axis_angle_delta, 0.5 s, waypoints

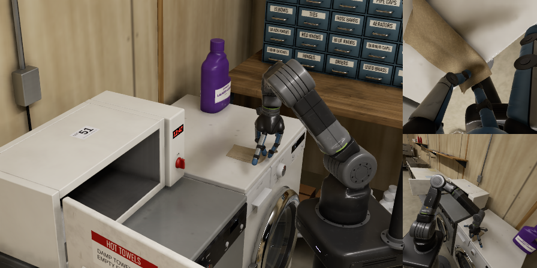R 123 -349 883, 0 0 -100, -71 70 0, 0, tips 0 -7 149, 112 0 131, 0 8 151, -114 0 130. Camera 889 1308 1845, -27 -85 -44, -96 29 2

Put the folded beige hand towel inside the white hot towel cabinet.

position: 1.5 -1.5 6.7; thumb: 0.0 2.3 -1.4; index: -1.1 0.0 0.8; middle: 0.0 -3.4 -2.1; ring: 1.2 0.0 1.0
